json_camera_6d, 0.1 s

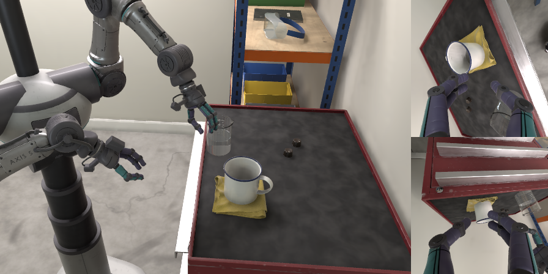R -140 70 757, 70 46 56, -13 -68 72, 21, tips 0 -16 96, 8 16 97, -8 15 97. L 2 -19 840, 40 89 23, -68 12 72, 28, tips 0 20 96, 8 -19 97, -8 -20 97. Camera 1573, 1 -82 -57
{"right": {"position": [-0.140, 0.070, 0.757], "rotation": [-0.706, 0.577, 0.410, -0.134, -0.677, 0.724], "gripper": 0.021, "thumb": [0.000, -0.016, 0.096], "index": [0.008, 0.016, 0.097], "middle": [-0.008, 0.015, 0.097]}, "left": {"position": [0.002, -0.019, 0.840], "rotation": [-0.615, 0.449, -0.648, -0.679, 0.117, 0.725], "gripper": 0.028, "thumb": [0.000, 0.020, 0.096], "index": [0.008, -0.019, 0.097], "middle": [-0.008, -0.020, 0.097]}}

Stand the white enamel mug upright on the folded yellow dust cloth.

{"right": {"position": [-0.139, 0.070, 0.756], "rotation": [-0.706, 0.577, 0.410, -0.133, -0.677, 0.724], "gripper": 0.021, "thumb": [0.000, -0.017, 0.096], "index": [0.008, 0.016, 0.097], "middle": [-0.008, 0.016, 0.097]}, "left": {"position": [-0.002, -0.023, 0.840], "rotation": [-0.615, 0.450, -0.647, -0.682, 0.109, 0.723], "gripper": 0.028, "thumb": [0.000, 0.020, 0.095], "index": [0.008, -0.019, 0.097], "middle": [-0.008, -0.020, 0.097]}}
